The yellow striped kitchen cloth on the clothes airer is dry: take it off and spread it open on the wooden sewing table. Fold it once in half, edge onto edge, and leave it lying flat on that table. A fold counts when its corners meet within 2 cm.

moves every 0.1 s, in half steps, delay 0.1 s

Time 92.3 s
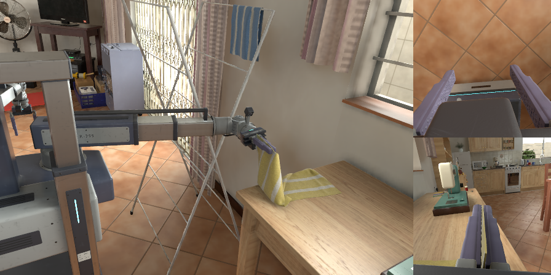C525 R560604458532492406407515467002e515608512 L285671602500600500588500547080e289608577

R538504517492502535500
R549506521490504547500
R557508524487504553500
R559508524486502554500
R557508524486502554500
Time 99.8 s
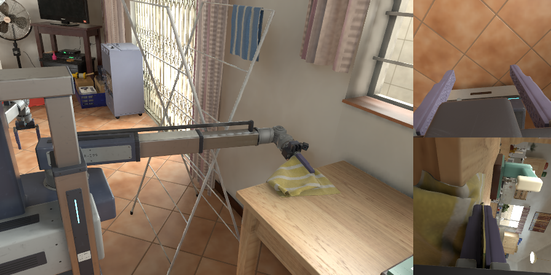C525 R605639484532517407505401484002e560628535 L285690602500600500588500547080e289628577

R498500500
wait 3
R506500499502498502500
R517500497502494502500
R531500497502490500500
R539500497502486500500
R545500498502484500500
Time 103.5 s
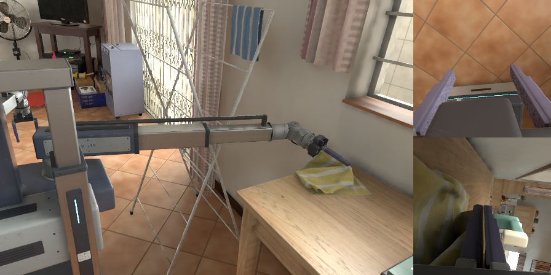C525 R635629484563518425511402486002e571618526 L285680602500600500588500547080e289618577

hold
hold
hold
R491488492504506489500
R482480485510512477500
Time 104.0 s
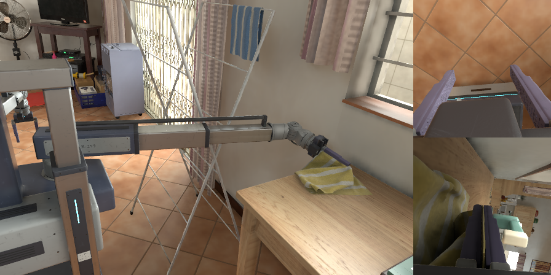C525 R635629484563517424511402486002e571618526 L285680602500600500588500547080e289618577

R470470474515518462500
R461464469519522450500
R453462465522522443500
R449462469523522439500
R444464470521520439500
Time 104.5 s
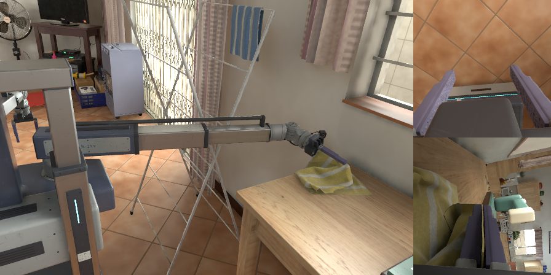C525 R627623477555507417471408473002e567618524 L285680602500600500588500547080e289618577

R442466474521518439500
R440468473519514438500
R437470477519512438500
R433472478519512436500
R430474480519510436500
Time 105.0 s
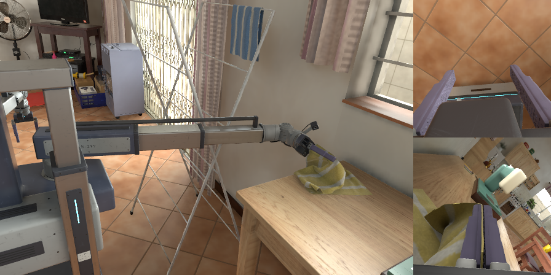C525 R613616471545497411427441466002e559618521 L285680602500600500588500547080e289618577

R428478479519508436500
R427480479519504436500
R424482481519504436500
R424482483519502438500
R437486487515502448500
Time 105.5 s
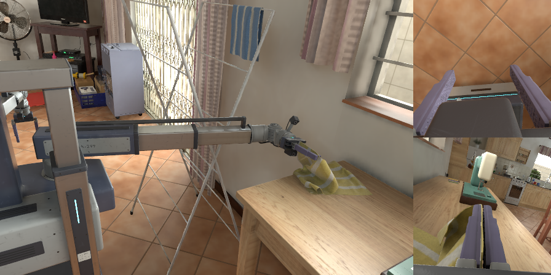C525 R595612466536490407407493464002e546618518 L285680602500600500588500547080e289618577

R453490490511500461500
R475494494506500479500
hold
hold
hold
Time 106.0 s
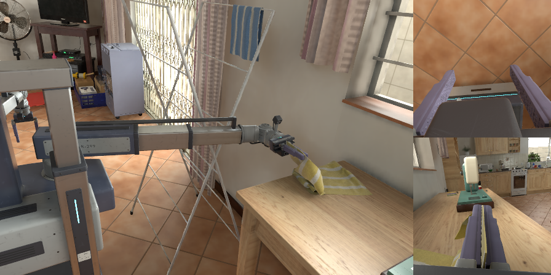C525 R587611464534489407408517464002e541618517 L285680602500600500588500547080e289618577

hold
hold
hold
hold
hold
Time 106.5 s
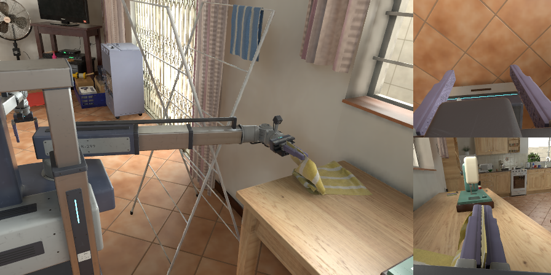C525 R587611464534489407408517464002e541618517 L285680602500600500588500547080e289618577

hold
hold
R498496500500500498500
hold
hold
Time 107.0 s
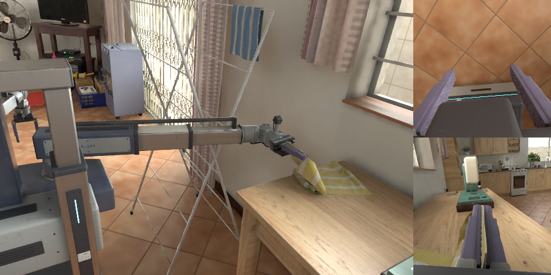C525 R587611464534489407408517464002e541618517 L285680602500600500588500547080e289618577

hold
hold
hold
R484500497506500491500
R471506493511500482500
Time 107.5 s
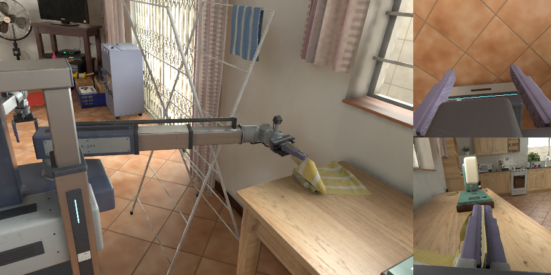C525 R587611464534489407408518465002e541618517 L285680602500600500588500547080e289618577

R451512489519498471500
R440518485525498462500
R434522484528500456500
R434524484528502456500
R435526487528502458500
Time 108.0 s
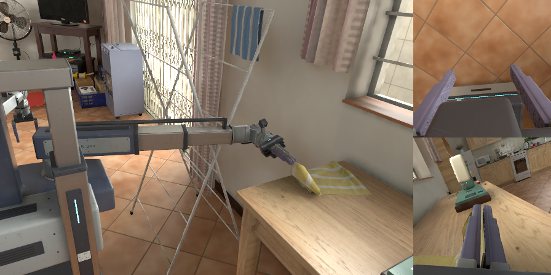C525 R575616461532496406418549470002e528618514 L285680602500600500588500547080e289618577

R435528487530502458500
R435528487530504458500
R435530489529504460500
R437532489529506460500
R437534491531506463500
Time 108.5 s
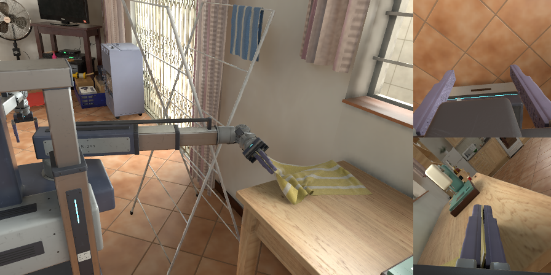C525 R559623458531508405441579487002e513618511 L285680602500600500588500547080e289618577

R444530492526506468500
R454526496523506474500
R468518496516504480500
R480510499510502490500
R490504498505502495500
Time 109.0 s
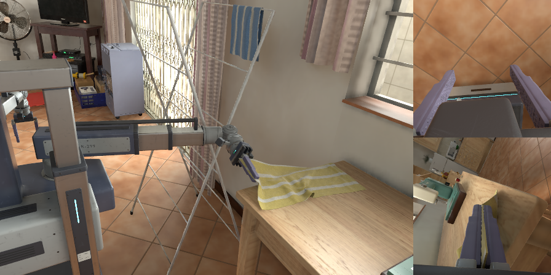C525 R548630456530519407461592506002e504618509 L285680602500600500588500547080e289618577

hold
R498498500
hold
hold
hold
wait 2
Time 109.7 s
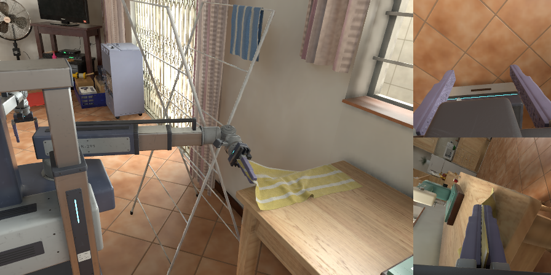C525 R547631456530520407462592507002e504618509 L285680602500600500588500547080e289618577

hold
hold
R498504500e498508500 L500506500e500508500
R498518500e498522500 L500520500e500522500
R498530500e498534500 L500532500e500534500
R498532500e498534500 L498534500e500534500
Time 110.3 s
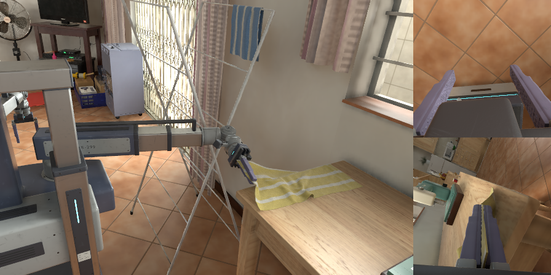C525 R547633456530520407462592507002e504621509 L285683602500600500588500547080e289621577

R498518500e498522500 L498520500e500522500
hold
hold
hold
hold
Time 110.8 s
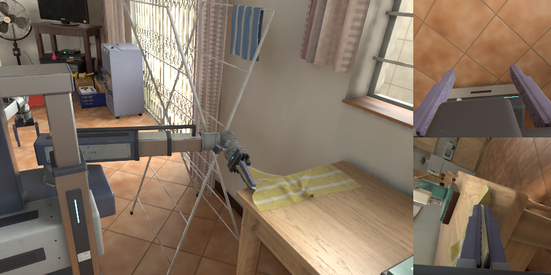C525 R547637456530520407462592507002e504624509 L285686602500600500588500547080e289624577

R492498499500498498500
R484498497503498494500
R474498496504500490500
R468498494504500489500
R462498495504500489500
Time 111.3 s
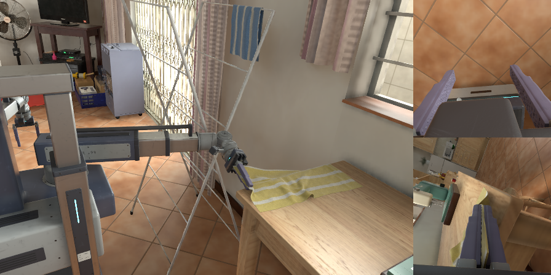C525 R543637456531520407466594509002e499624508 L285686602500600500588500547080e289624577

R462500495506500489500
R470500495506500489500
R478498496
R488498498501500496500
R494496499500500498500
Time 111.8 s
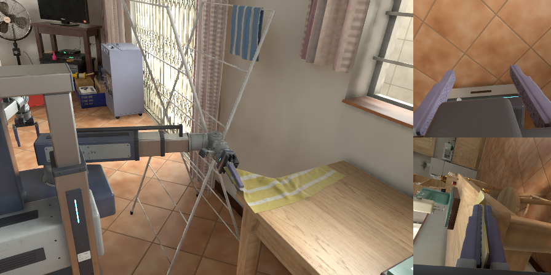C525 R537637455533521408473596512002e492624507 L285686602500600500588500547080e289624577

hold
hold
R498498500
hold
hold
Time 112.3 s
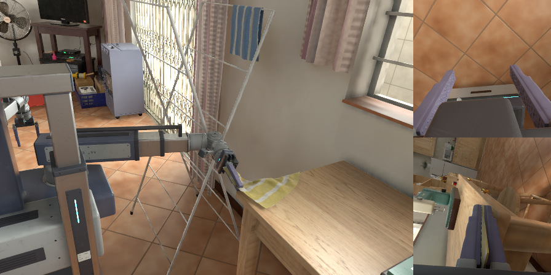C525 R537637455533521408473596512002e492624507 L285686602500600500588500547080e289624577

hold
hold
hold
hold
hold
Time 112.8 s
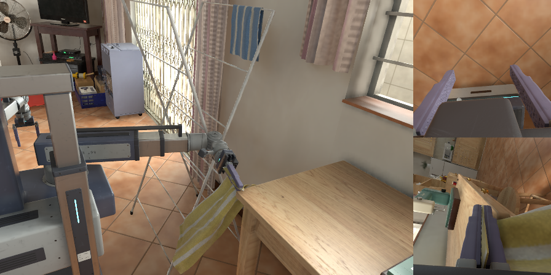C525 R537637455533521408473596512002e492624507 L285686602500600500588500547080e289624577

hold
hold
hold
hold
hold
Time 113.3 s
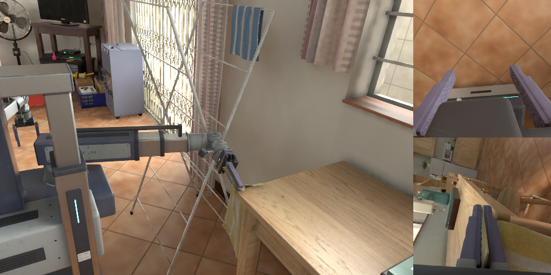C525 R537637455533521408473596512002e492624507 L285686602500600500588500547080e289624577

hold
hold
hold
hold
hold
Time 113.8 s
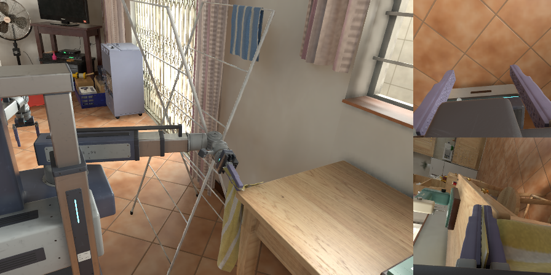C525 R537637455533521408473596512002e492624507 L285686602500600500588500547080e289624577

hold
hold
hold
hold
hold
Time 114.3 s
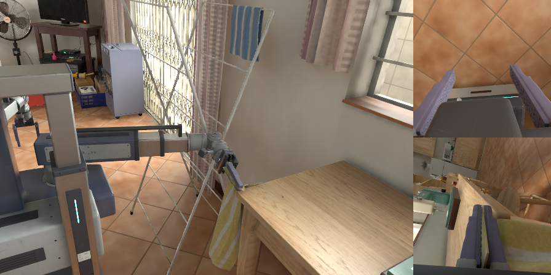C525 R537637455533521408473596512002e492624507 L285686602500600500588500547080e289624577

hold
hold
hold
hold
hold
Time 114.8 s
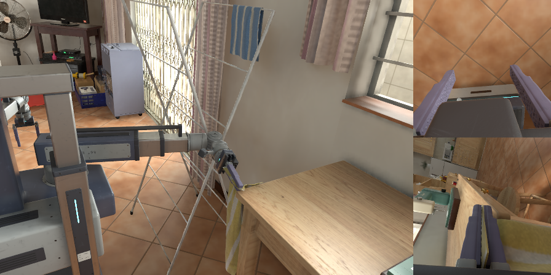C525 R537637455533521408473596512002e492624507 L285686602500600500588500547080e289624577

hold
hold
hold
hold
hold
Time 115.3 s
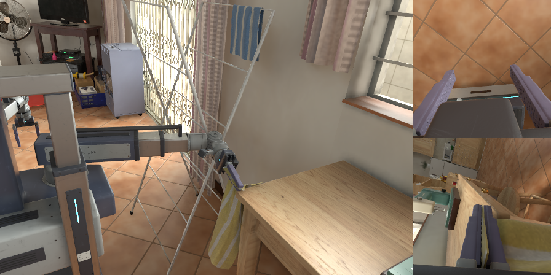C525 R537637455533521408473596512002e492624507 L285686602500600500588500547080e289624577

hold
hold
hold
hold
hold
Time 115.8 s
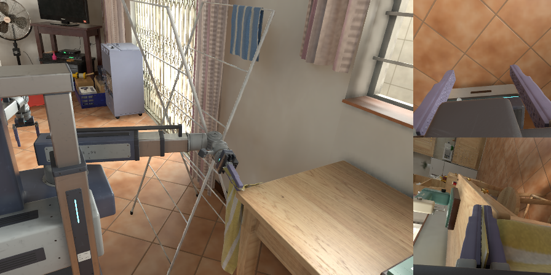C525 R537637455533521408473596512002e492624507 L285686602500600500588500547080e289624577

hold
hold
hold
hold
hold
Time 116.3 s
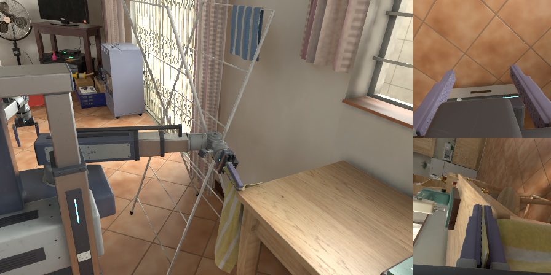C525 R537637455533521408473596512002e492624507 L285686602500600500588500547080e289624577

hold
hold
hold
hold
hold
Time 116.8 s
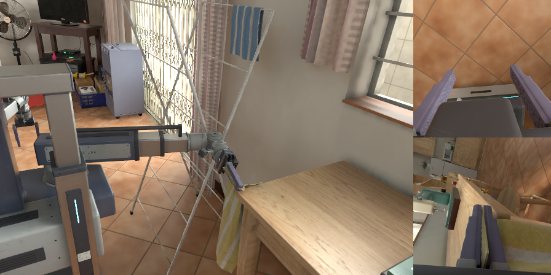C525 R537637455533521408473596512002e492624507 L285686602500600500588500547080e289624577

hold
hold
hold
hold
hold
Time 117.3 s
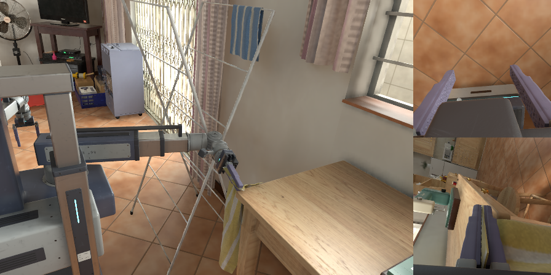C525 R537637455533521408473596512002e492624507 L285686602500600500588500547080e289624577

hold
hold
hold
hold
hold
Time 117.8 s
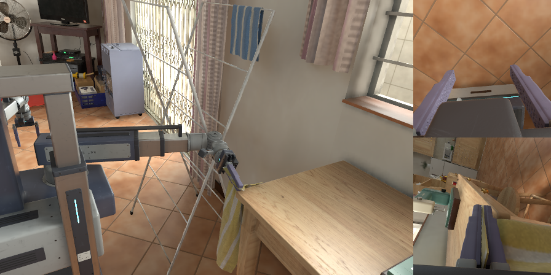C525 R537637455533521408473596512002e492624507 L285686602500600500588500547080e289624577

hold
hold
R496492497494496509500
R492484497486494522500
R489474494475490536500
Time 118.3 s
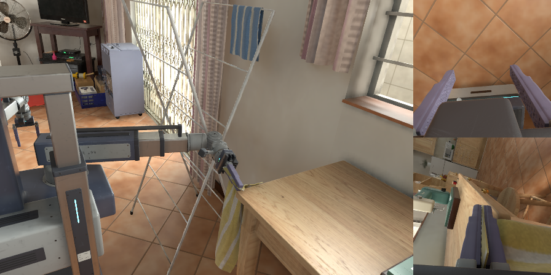C525 R537636454534519408467594507002e491624506 L285686602500600500588500547080e289624577

R487468494467488547500
R483464493464486555500
R483462495462488556500
R483462495462490554500
R482462497460492554500
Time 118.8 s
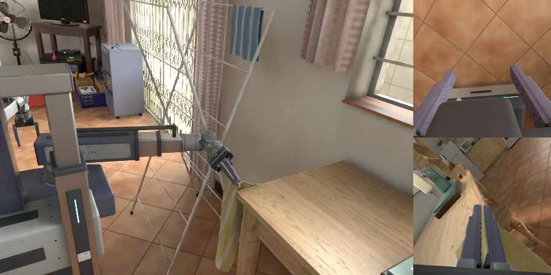C525 R533629453537507407431569478002e485624505 L285686602500600500588500547080e289624577

R480462497460494554500
R480462497460496556500
R482462499460498554500
R480462499460500554500
R480462500458502554500
